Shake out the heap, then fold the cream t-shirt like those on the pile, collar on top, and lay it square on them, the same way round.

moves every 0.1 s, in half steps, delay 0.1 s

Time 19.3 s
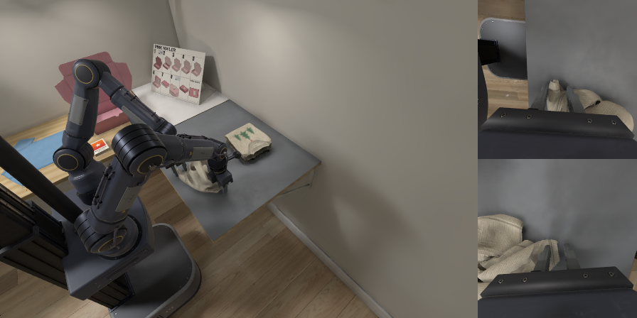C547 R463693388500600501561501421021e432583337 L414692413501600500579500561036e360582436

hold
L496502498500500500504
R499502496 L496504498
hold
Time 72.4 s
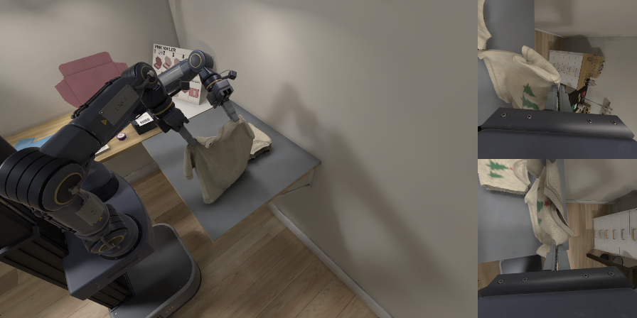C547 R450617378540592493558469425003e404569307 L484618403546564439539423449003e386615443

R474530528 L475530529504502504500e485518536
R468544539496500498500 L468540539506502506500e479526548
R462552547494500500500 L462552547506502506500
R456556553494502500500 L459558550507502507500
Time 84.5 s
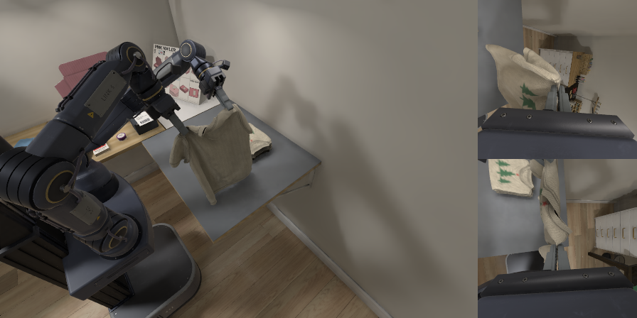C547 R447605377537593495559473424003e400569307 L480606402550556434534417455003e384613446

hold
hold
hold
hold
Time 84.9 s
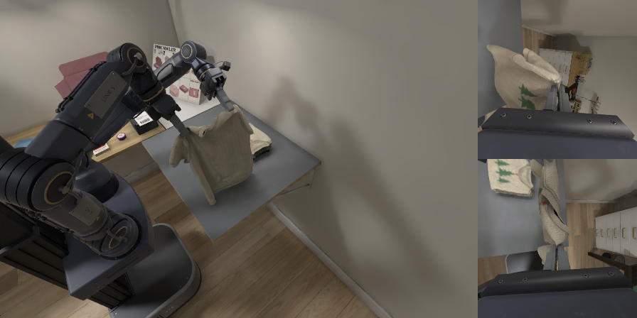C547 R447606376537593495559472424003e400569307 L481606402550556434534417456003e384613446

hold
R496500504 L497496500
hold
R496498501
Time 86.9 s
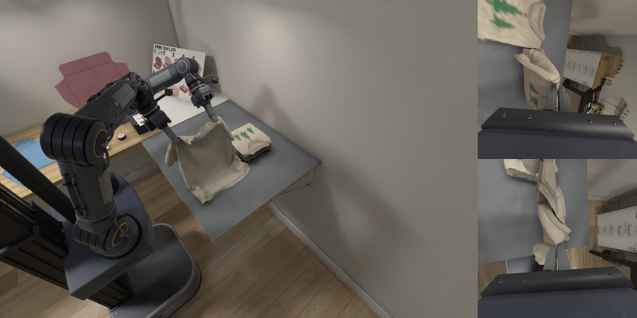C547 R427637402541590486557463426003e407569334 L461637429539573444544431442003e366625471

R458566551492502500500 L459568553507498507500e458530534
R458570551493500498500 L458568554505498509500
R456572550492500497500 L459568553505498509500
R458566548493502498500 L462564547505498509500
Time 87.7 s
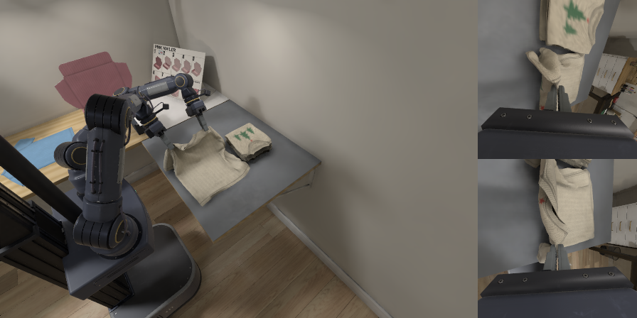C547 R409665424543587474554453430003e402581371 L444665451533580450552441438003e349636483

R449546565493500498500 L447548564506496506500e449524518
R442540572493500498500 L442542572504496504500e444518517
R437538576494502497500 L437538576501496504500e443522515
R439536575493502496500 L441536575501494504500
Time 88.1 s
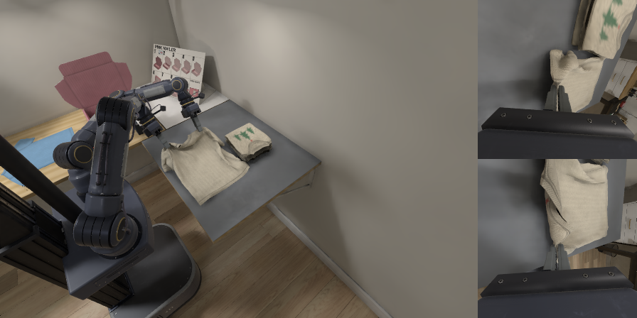C547 R399675439544584469552448432003e394594388 L433676465531583453556444438003e338641487

R447538564493500496500 L450538567
R465544544494500497500 L465544547503496503500
R485544522497500500500 L481542524
R497540506 L496538504501498501500
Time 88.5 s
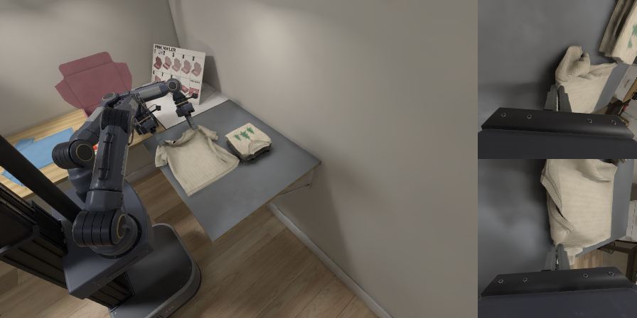C547 R388684452545581464550443435003e382611401 L423684479531583454559446440003e329645489

R501534499500500500500 L502534496501498501500
R502520496 L502520493
hold
hold
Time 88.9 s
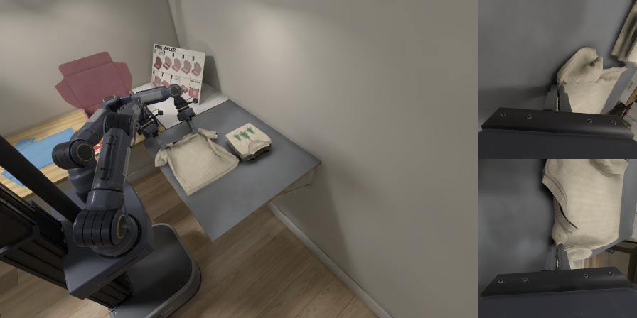C547 R387691453545581463550443435003e381616404 L422691479531584455560447441003e328648489

hold
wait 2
R502498496 L501498499
R503498494 L503498497
hold
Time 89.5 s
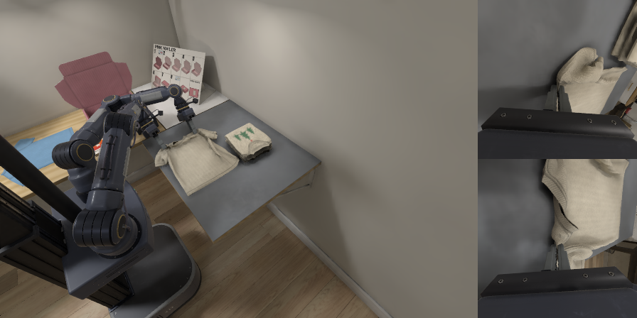C547 R387691453545581463550443435003e381616403 L422691479531584455560447441003e328648489

R500498497499500499500
hold
hold
R502496496500500500514 L500496497500500500514
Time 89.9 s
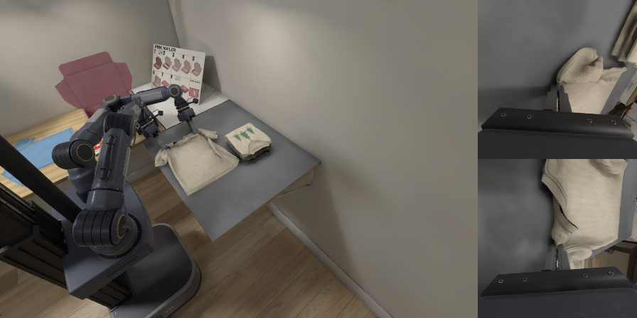C547 R388691453545581463550442435003e381616404 L423691479531584455560447441003e328648489

R500492497500500500523 L500492497500500500523
R500492497 L500490497
R499492496 L499490499
hold
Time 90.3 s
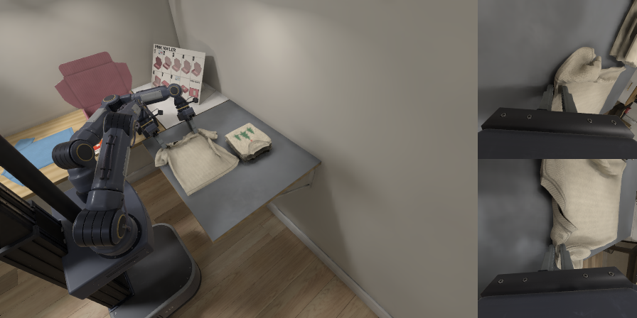C547 R388690453545581463550442436017e381616403 L423690479531584455560446441023e328647489

hold
hold
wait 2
R491488505 L493486504500500500504e497502500
R483474514501500501505 L487472512501500501505e494494500
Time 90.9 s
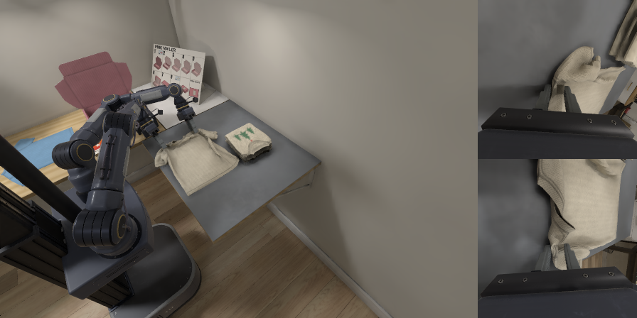C547 R388689453545581463550442436026e381615403 L422690479531584455560447441026e328647489

R480460514503500503500 L487458518501498501500
R484450512507500504518 L494450522504496504516
R494448506514502512500 L505448523508490512500
R504450502521504519513 L518448525512484516512
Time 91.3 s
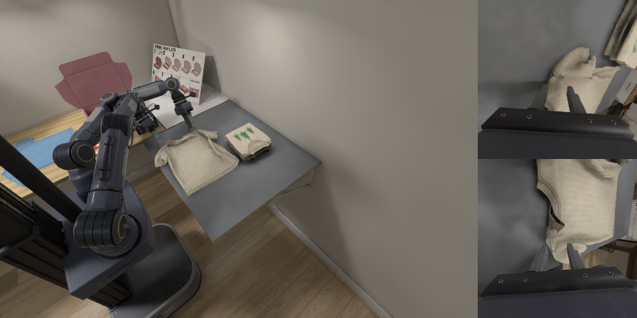C547 R384682456544582464551444434044e379615403 L420683483530585457562448441044e328643489

R516448496523504522500 L528448526515480519500
R520448495522502523513e565440458 L532450528516478520513
R520448492522502523500 L531452523518478519500
R520448489522500523512 L526452516518480516513
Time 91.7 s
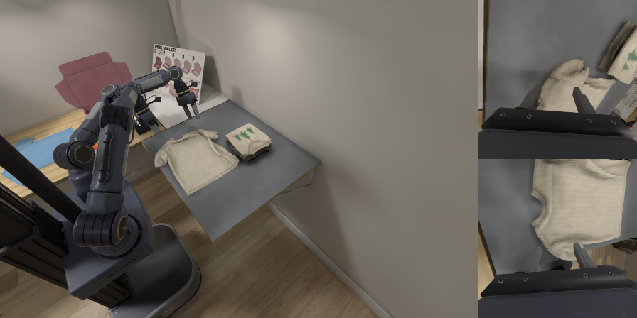C547 R387672456531592477556463426070e389602395 L425672489523592468575462446069e338632485

R520448481518494522500 L524452508518482510500
R526448472514488520513 L527448502518484505513
R531450465511486520500 L528452495520484503500e532472478
R534450463509486519510 L528456492520484503510
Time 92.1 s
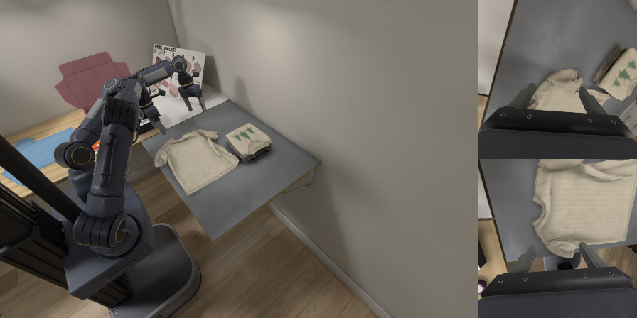C547 R391662453516598490564482425095e401591383 L431662492519597483585475453095e346622480

R535452461509488519500 L529458487517486503500
R532456461508490517505 L526460484516488502505
R525468468505492511500 L519470485513490502500
R519476476504494507500 L514480489510494502500
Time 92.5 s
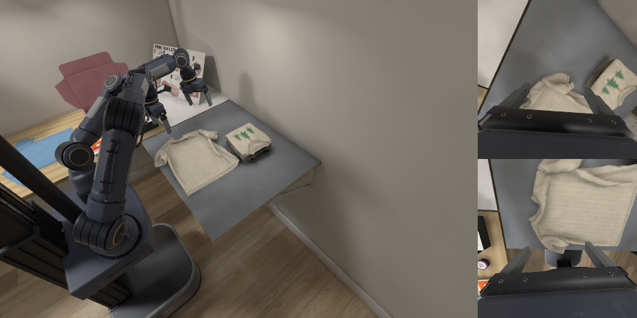C547 R398652445503600497572496430110e411584370 L437654490517598497590483459110e353617475

R509488486 L507488493504496502500
hold
R499498499500500500500
hold
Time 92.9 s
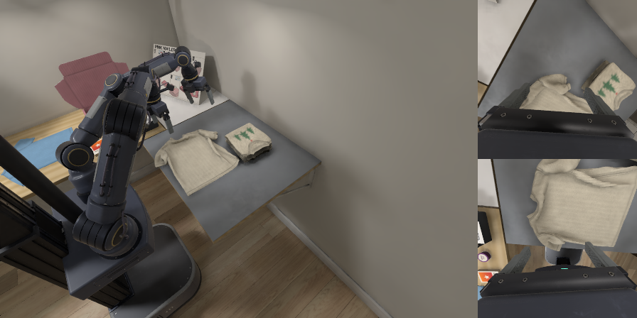C547 R401649442500600499573500432110e414582366 L439651489516599501591485462110e355615473

R500498497
hold
R500500492500496500497 L496498496500498500500
R503502483500492500500 L489498491500490500500
R509504475500486500493 L481498485499482501494
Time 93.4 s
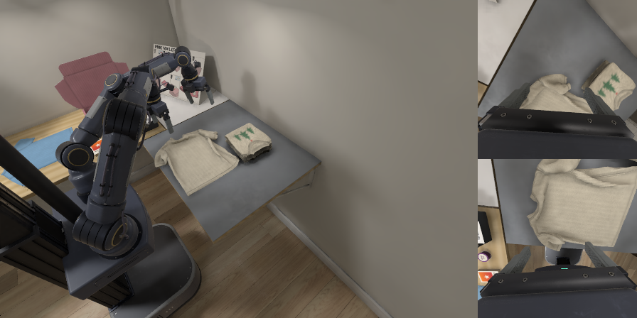C547 R401649442500600499574500433110e414582365 L439651488516599501591485462110e355615473

R515506466500480500500 L474498478498474504500
R519508459501476501487 L470498474497468506490
R521510455501474501500 L467498468496464504500
R518510455500472500494 L464498468496462504496e476490506
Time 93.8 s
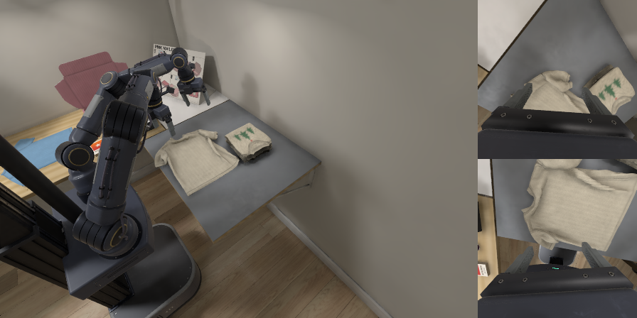C547 R404651436500600500582500443097e417581360 L434651485514599503597487479100e350612474

R517510457500472500500 L463496466496462507500
R518512455500472500494 L464498468496464507495
R520514454500472500500 L464500465497462506500
R518514455500472500495e519500465 L464500465497462506496
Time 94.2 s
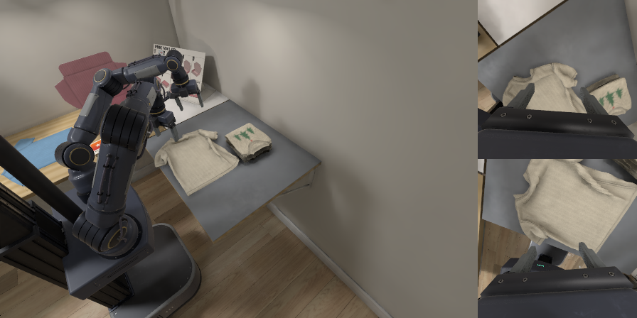C547 R408653427500600500592500461085e420579351 L427651478509600503599490506091e344609475

R518514458500472500500 L466500467496462504500
R521516458500472500494 L466500464494462506496
R518516458500472500500 L464500462494462506500e482488498
R517518459500472500494 L464498462496462507495
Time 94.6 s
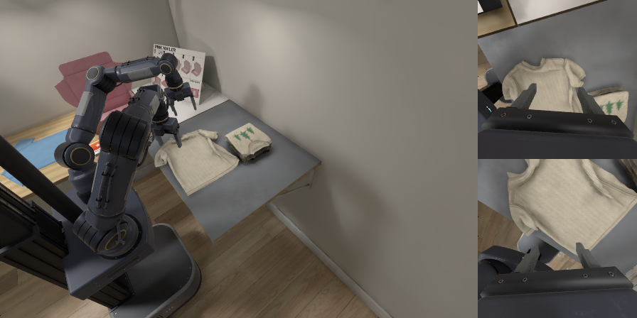C547 R412657419500600500598500480074e423578344 L420652472505600502594494533083e339605474

R515518461500472500500 L467498462497464506500
R515518461500472500496 L467500462497464506496
R514520462500474497500 L467500462497462503500
R514520465500476497496 L467502462499462501496
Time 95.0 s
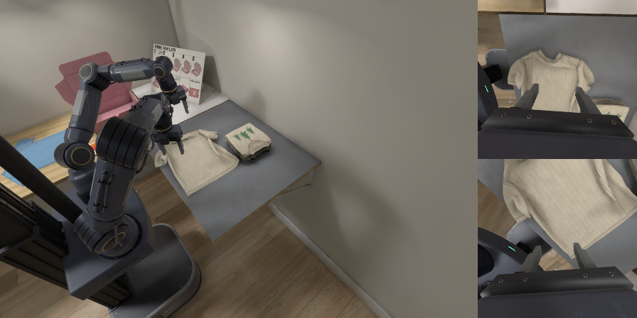C547 R416661411499600500600501501064e425578337 L413652464501600501582499557074e335601473

R511518465500478497500 L468502464499462501500e476482492
R512520464501480499497 L468504464499462501496e476484492
R512522466501480499500 L468504464500462500500
R514522468500478497497 L468506461500464500495
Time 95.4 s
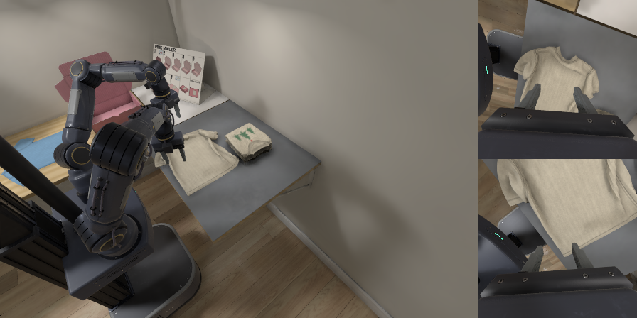C547 R419665404501600500598499517057e425577331 L406653457500600500563500578066e329596470

R512524469502478496500 L471508461500462500500
R512526466502480496496 L471510461499462501496
R514526468502480496500 L468510461499462501500
R514526468500478497497 L467512462499462499496e476480481
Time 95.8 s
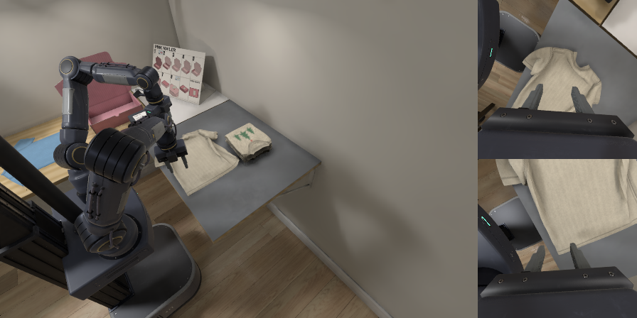C547 R421670397503600502595496532050e425577326 L400654449500600500540500592057e324591466

R512524469500478497500 L468514461499462499500e478482482
R511526471500478497496 L470516460500462500496
R508528470503478497500 L471516461500462500500
R508530470503480497500 L473516463500464500496
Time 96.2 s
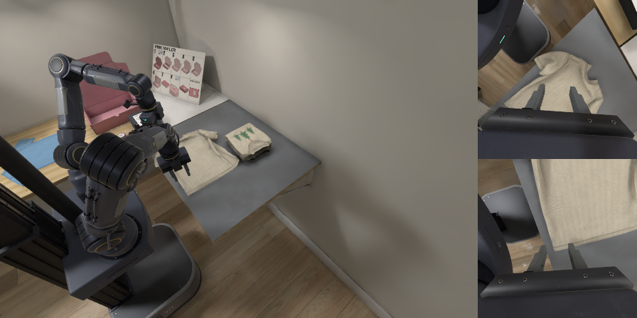C547 R424676391505600503588494547043e425577323 L394658441500600500513500599049e320586462

R506526475502482496500 L475514465500468500500
R506520480500484497497 L480512470499472501500
R505514485501488499507 L485508478500480500500
R503508492500494500500 L490504487500488500500
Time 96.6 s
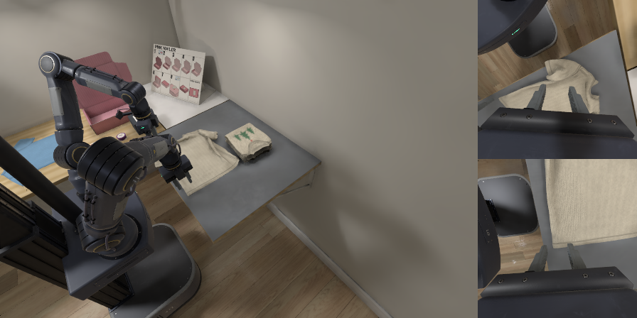C547 R426682386506600505581492558040e426577320 L389661434500600500489500599045e317582457

hold
L499498499500500500503
hold
hold
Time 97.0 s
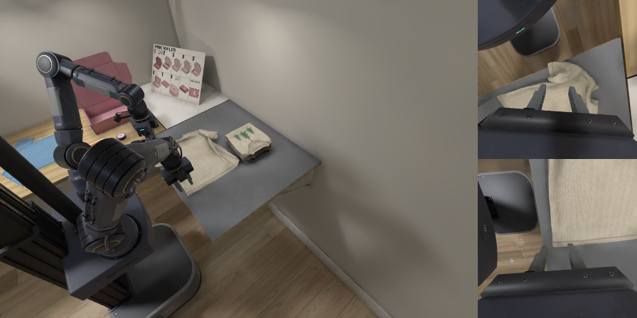C547 R427683385506600505579492561040e426578320 L388662432500600500484500599045e317581456

hold
L499500499500500500496
hold
hold
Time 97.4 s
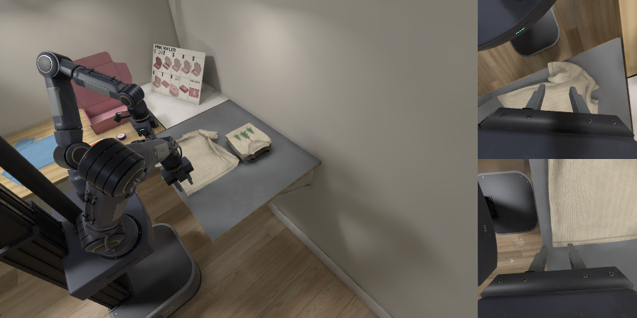C547 R427683385506600505579492561040e426578320 L388662432500600500484500599048e317581456

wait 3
R499500499 L497498500
R497500500
L497500500
hold
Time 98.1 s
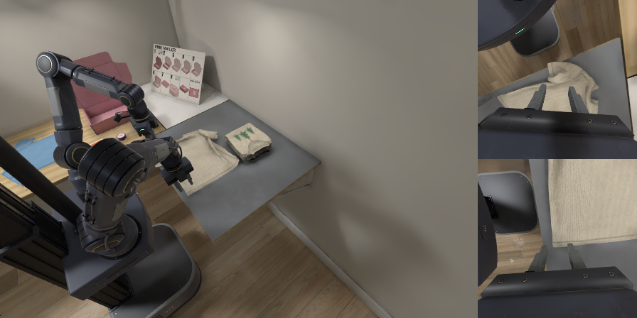C547 R426683385506600505579492560040e426578320 L388661432500600500484500599044e317581456

hold
hold
R499502499 L499510496500496500503
R499504499500500500503 L499522490503492500497
R499508499 L502538484506488500500e531512515
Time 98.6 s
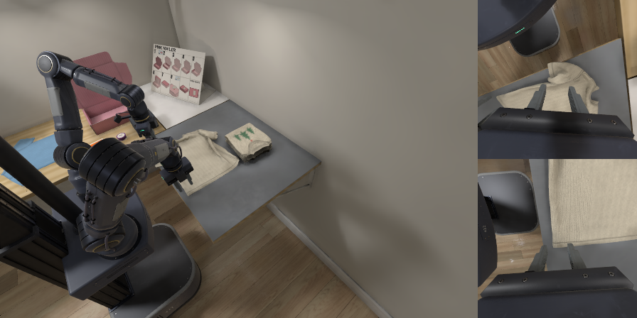C547 R426683385506600505579492560040e426578320 L388663432500600500482500598044e317581456

R499510499 L503548480507484502495
R497514500 L502558482507480502500
R497516500501500499494 L502562484507480502494
R497516500 L500564492507482502500
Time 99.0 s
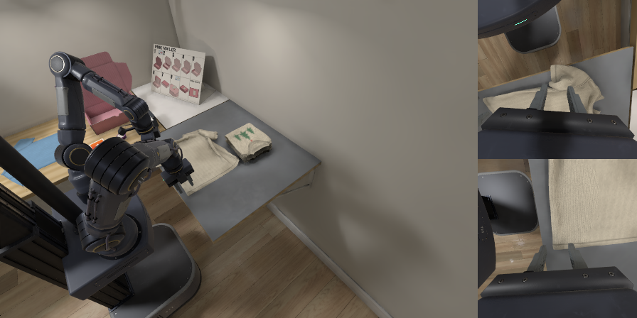C547 R426686386506600505579492561043e428579321 L389674429498600505470494595037e325584459

R497518500500500500500 L500564497507486502500
R499520499 L500562497506490500500
R500520497 L499556496e539528518
R501514499 L497542497500500500500
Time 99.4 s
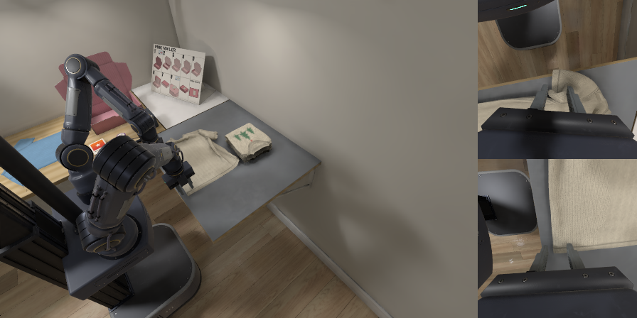C547 R426690386506600505579492560036e430580324 L389687428496599509462490592037e336588461

R500510500 L496528498
R500506500 L497512500
R499502499
hold
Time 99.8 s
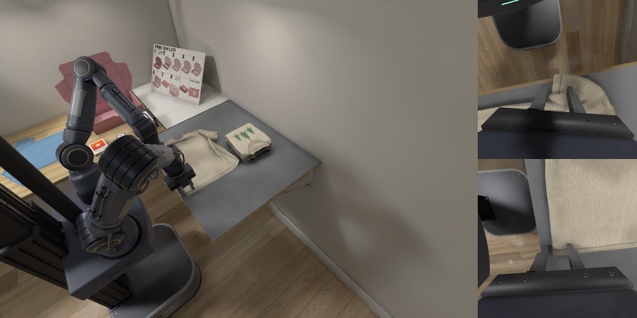C547 R427692386506600505579492560036e431581325 L389693428496600509462490592037e340591463

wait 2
R499500499 L497500500
R499502499 L497502500
R499504499
L499502499
R499502501 L499504499
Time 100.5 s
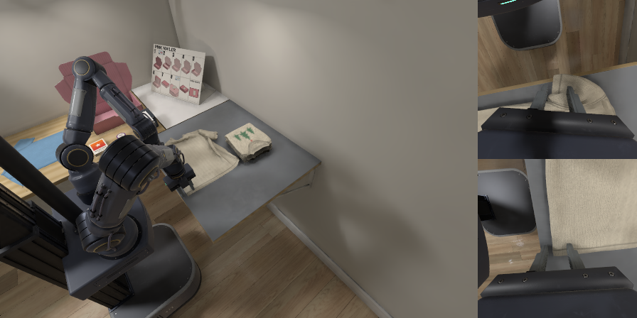C547 R426693385506600505579492560036e431581326 L389693428496600509462490592037e340591463

R499502501
R500504500 L500504500
hold
R499504499
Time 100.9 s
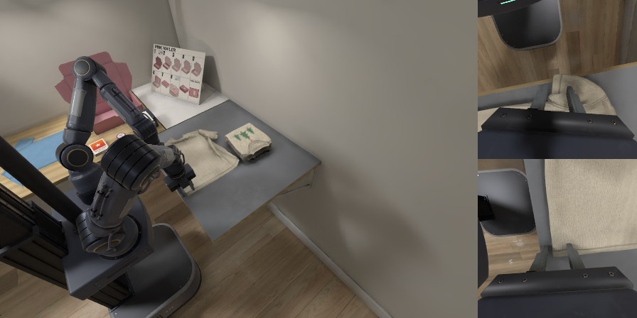C547 R426693386506600505579492560036e432582326 L389693428497600509462491592037e340592463

L500502500
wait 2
R500504500501500499492 L499502501501500499492
R503504500501500499485 L497504503501500499485
R504504502 L497504506
R508504506501500499484 L496502507501500501490
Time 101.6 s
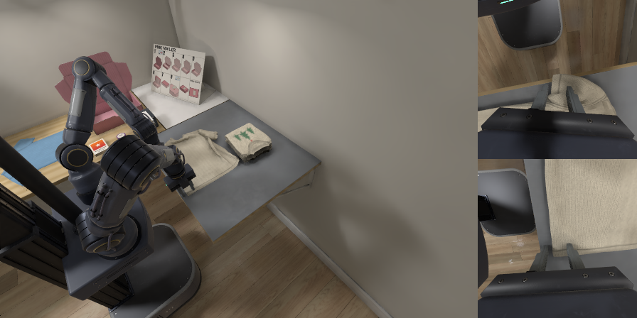C547 R426693385506600505579493561030e432582326 L389693428497600509462491592028e340591463

L497502506500500500490
R501502501500500500493 L497504503500500500491
R501502501 L497504503500500500496
R501504501 L497504503499500501495
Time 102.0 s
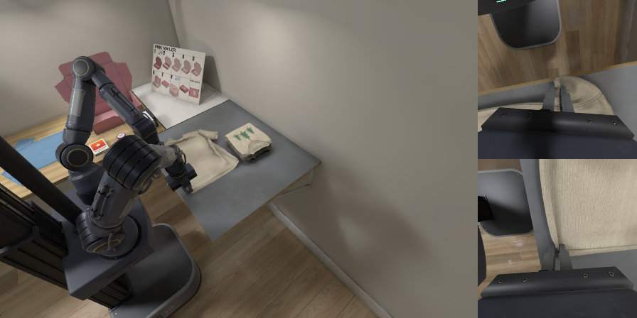C547 R428693387506600505579492560006e432582327 L388693429497600509462490592009e339591463

R503504500 L497504503
R503504500500500500495 L497504506
L497504503500500500500
hold
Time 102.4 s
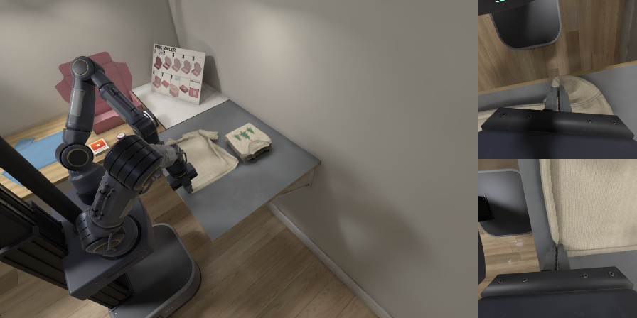C547 R428693387506600505579492560002e433582327 L388693430497600509462491592004e338591464

L497504500500500500490
hold
hold
R499502499 L494502500500504500500
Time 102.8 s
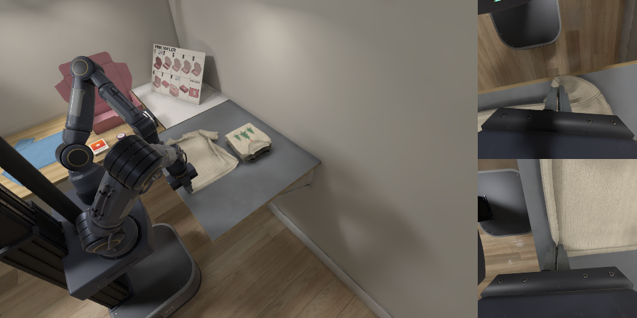C547 R428693387506600505579492560002e433582327 L388693430497600509462491592003e338591464

R499498499 L493498498500510500500
R499494496 L490494495499516499500
R499492496 L487490495499520499500
R497490494 L486488494500522497500
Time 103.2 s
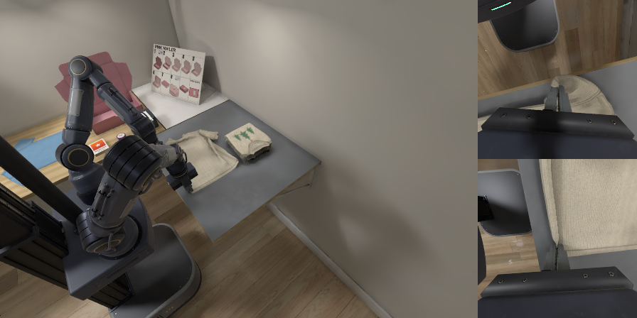C547 R428693387506600505579492560002e432582326 L387692430499600509470491595003e337590463

R496490496 L485488493499524496500
R496494496 L485492493499526496500
R496496496 L483496494500526497500
R496498496 L485498493501526499500e486502505
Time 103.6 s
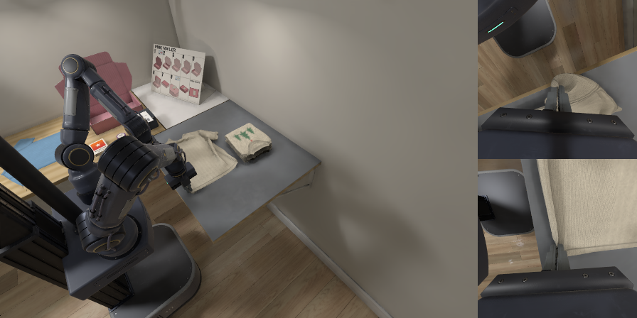C547 R428691386506600505579492560002e431581325 L384690428503600508487492599003e332588463

R496498496 L483498491500526500500
R494500494 L480500491500528500500
R493500493 L482500492501526499500
R493500493 L480500494501526499500
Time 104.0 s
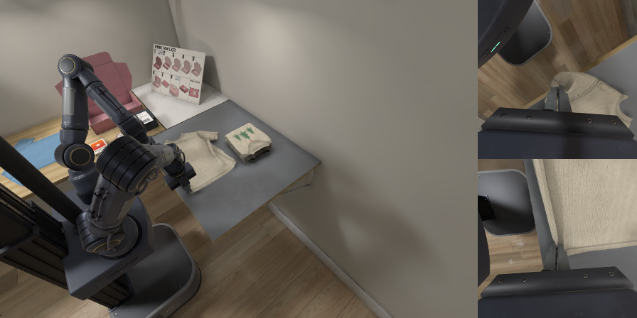C547 R427691385506600505579492560002e431581324 L381690427505600508506492600003e328588463

R493500496 L482498492500526500500
R492500494 L479498492500526500500
R492500494 L478500491500526500500
R492500494 L478500491500524497500
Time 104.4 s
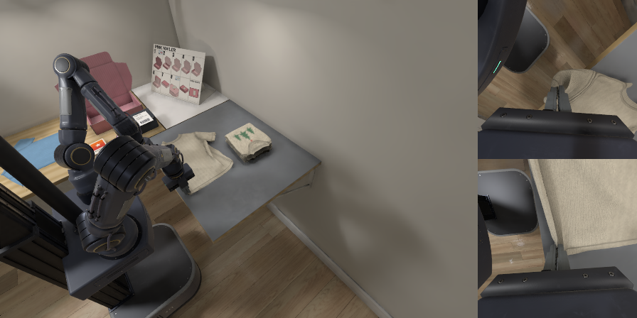C547 R426691384506600505579492560002e430580324 L377690425507600507524491597003e325587462

R492500494 L479500492500522497500
R492500494 L483500494500516500500
L490500495500510500500
R499498496 L494500497
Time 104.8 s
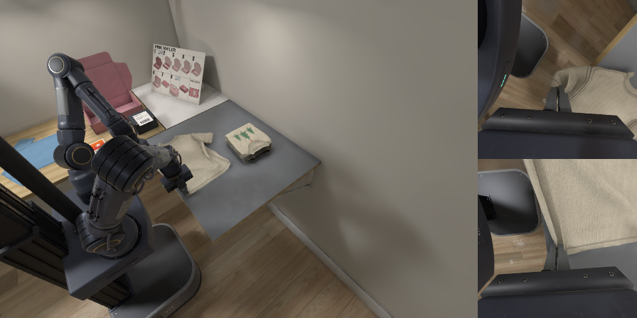C547 R424691383506600505579492560002e429580324 L374690424509599506537491593003e321586461

R500498497 L496498498500502500500
hold
hold
hold
hold
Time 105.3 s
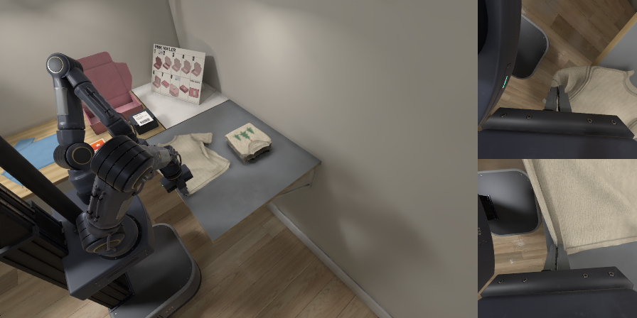C547 R424691383506600505579492560002e429580324 L373690424509599506538491592003e320586461

hold
R499496499 L501492501500504503500
R499494499499500501500 L504482504500510506500
R499490499496500504500 L510474507498514507500e491506508
R499488499494500506500 L512468510498518510500e494510511
R499488499494500508500 L514466512497520511500e498512513
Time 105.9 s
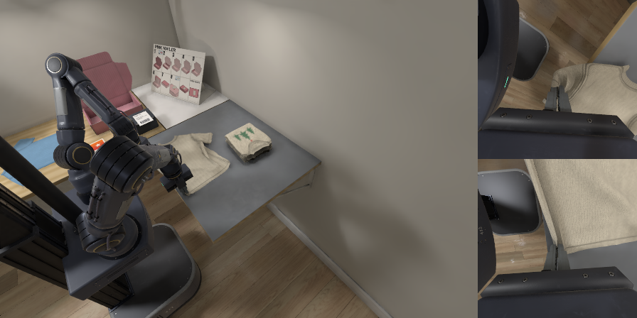C547 R424690383505600504579494560002e429580323 L374687425506600505544493590003e319586461

R499488499494500508500 L515468513497522511500
R500488500494500508500 L519472515497524511500
R503490500494500508500 L524476516497524511500
R506490503493500510500 L525478518495524513500
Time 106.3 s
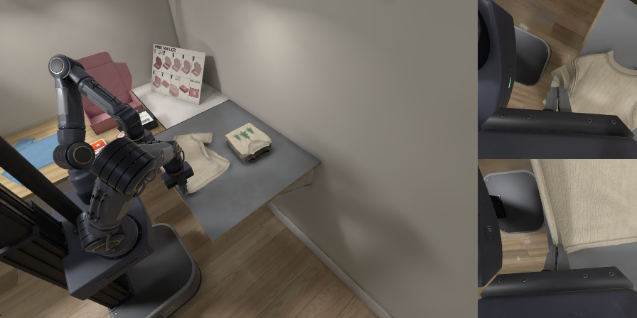C547 R424688383499600499580501561002e430580323 L378681428498600502557499582003e319589464

R508490506491500511500 L525482520495524513500
R510492507491500511500 L526486522495524510500
R510492507491500511500 L529486522495524510500
R510494507491500511500 L528490521494524511500
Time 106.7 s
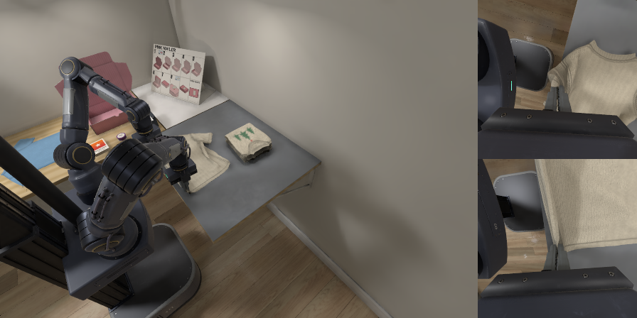C547 R426686385492599494579510560002e433583324 L384677432490600499570508571003e325593468

R510496507491498511500 L528494521494524511500
R510498507491500511500 L526500519494524511500
R510500507491500511500 L526504519494524511500e541538519
R510502507491500511500 L525508518493524510500
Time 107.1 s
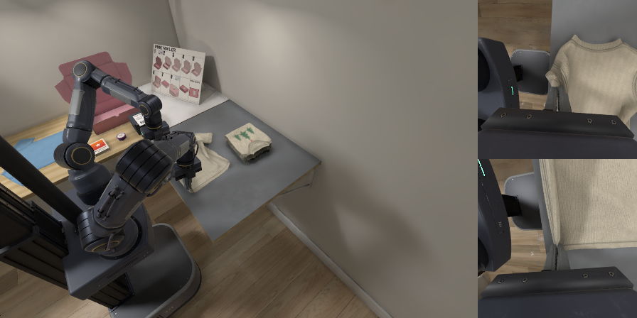C547 R428685387484598487578521560002e437586327 L390676437482598497580517557003e332599472

R508504506491500511500 L525512518493524510500
R510504505491500511500 L524514519493522510500
R510506505491500511500 L524516519493522510500
R508506506491500511500 L524516519493522510500
